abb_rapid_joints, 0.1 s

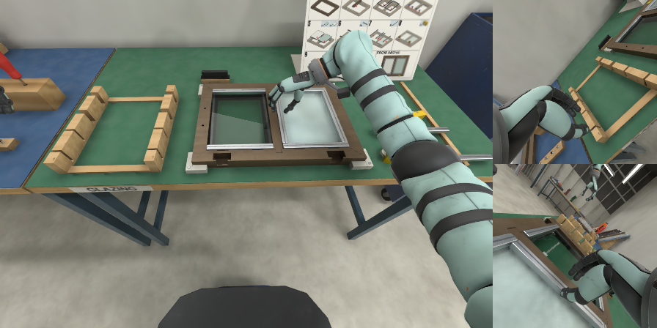R joints 72 33 -23 57 127 -104 -33, 628 -113 53, 0 24 -97, 0 97 24, 24, tips 13 21 105, 18 58 105, 4 58 105. L joints 68 123 -46 122 119 -64 47, 443 403 204, 0 0 -100, -100 0 0, 24, tips 13 -21 105, 17 -58 105, 3 -58 105. Torso joints 176. Base. Camera 184 -1 430, 56 -2 -83, -3 -100 1
T_ROB_R: MoveAbsJ [71.9,32.7,-22.8,56.5,126.5,-103.8,-32.7], vmax, fine, tool0;
T_ROB_R: g_MoveTo 24.1;
T_ROB_R: Set_thumb [12.9,21.0,104.5];
T_ROB_R: Set_index [18.2,57.6,105.4];
T_ROB_R: Set_middle [4.0,57.8,105.0];
T_ROB_L: MoveAbsJ [67.8,123.4,-45.9,121.7,119.2,-63.8,46.5], vmax, fine, tool0;
T_ROB_L: g_MoveTo 24.2;
T_ROB_L: Set_thumb [12.5,-21.0,104.5];
T_ROB_L: Set_index [17.2,-58.0,105.3];
T_ROB_L: Set_middle [3.4,-57.7,105.2];
Set_torso [176.3];
Set_base [0.0,0.0,0.0];

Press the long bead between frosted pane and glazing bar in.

T_ROB_R: MoveAbsJ [72.5,31.8,-23.1,56.3,125.7,-103.1,-32.4], vmax, fine, tool0;
T_ROB_R: g_MoveTo 24.3;
T_ROB_R: Set_thumb [12.6,20.6,104.5];
T_ROB_R: Set_index [18.2,57.8,105.3];
T_ROB_R: Set_middle [4.0,58.0,105.0];
T_ROB_L: g_MoveTo 24.0;
T_ROB_L: Set_thumb [12.6,-20.9,104.5];
T_ROB_L: Set_index [17.2,-57.9,105.3];
T_ROB_L: Set_middle [3.4,-58.3,105.1];
Set_base [-0.1,0.2,0.0];
